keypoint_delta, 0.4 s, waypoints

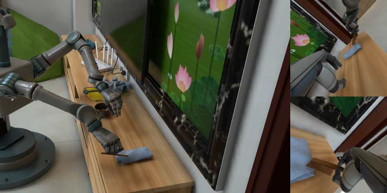R -70 808 1066, 22 97 -13, 81 -26 -53, 0, tips 18 36 104, 19 58 104, 7 32 71, -8 29 65, -17 31 58. L -95 783 1388, 37 91 -17, -58 37 73, 36, tips 15 -22 122, 24 -73 123, 6 -73 123, -9 -31 78, -18 -32 70. Camera 1256, 3 44 90, 100 -8 0

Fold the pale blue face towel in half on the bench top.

R495501466508498492509496494t500504497i501493496m500500499r500500498l501500500 L544520430507496468498479460t500501500i500500500m500499500r500500500l500500501
